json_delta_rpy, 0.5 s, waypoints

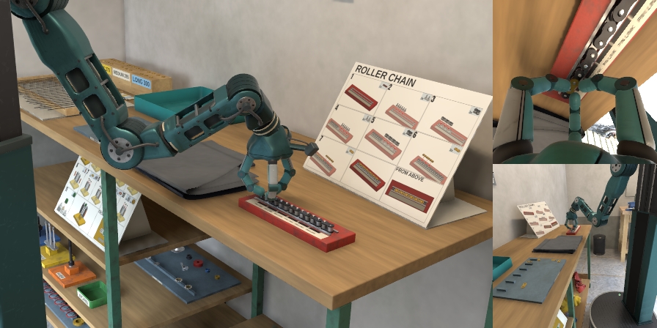R 302 -403 34, 0 0 -100, -92 40 0, 15, tips 0 -17 136, 13 8 136, -13 8 136. Base. Camera -835 -966 551, 83 45 -33, 49 -87 3

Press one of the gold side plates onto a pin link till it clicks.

{"arm": {"position": {"x": 0.0, "y": 0.1, "z": -3.8}, "rotation": {"roll": 0.1, "pitch": 0.1, "yaw": 0.0}, "grip": 0.00, "thumb": {"thumb_x": 0.0, "thumb_y": 2.9, "thumb_z": -1.2}, "index": {"index_x": -0.9, "index_y": -1.9, "index_z": -0.5}, "middle": {"middle_x": 1.6, "middle_y": -2.0, "middle_z": -1.0}}}
